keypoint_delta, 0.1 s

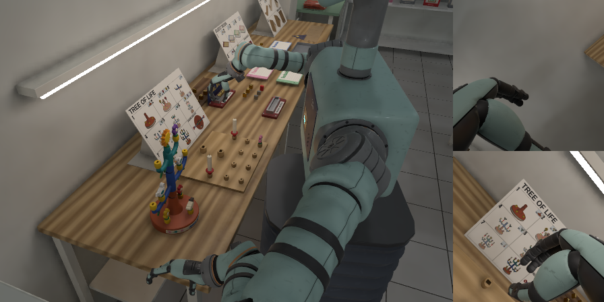R -25 623 1158, -2 100 -1, -94 -1 33, 26, tips 12 20 105, 18 59 106, 4 58 106. L -119 719 460, -42 91 5, 90 42 -10, 81, tips 13 10 103, 18 -89 104, 3 -90 105. Base. Camera 925, 0 60 80, 100 0 0

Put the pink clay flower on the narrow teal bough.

R534528525497499504506500501t500500500i501500500m500500500 L500500500 B500500500
